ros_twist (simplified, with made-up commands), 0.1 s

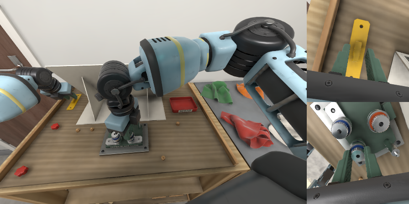R 435 -20 954, 0 0 -100, 82 -57 0, 23. L 796 240 910, 49 -10 -87, -21 -98 0, 29. Base. Camera 203 -28 1289, 71 -25 -66, -33 -94 0

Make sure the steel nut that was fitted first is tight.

right_twist: {linear: {x: 0.000, y: 0.000, z: 0.000}, angular: {x: 0.01, y: 0.00, z: -2.20}}
right_gripper: {position: 0.000}
left_twist: {linear: {x: 0.004, y: 0.006, z: -0.046}, angular: {x: 0.00, y: 0.00, z: 0.00}}
left_gripper: {position: 0.029}
cmd_vel: {linear: {x: 0.000, y: 0.000}, angular: {z: 0.00}}
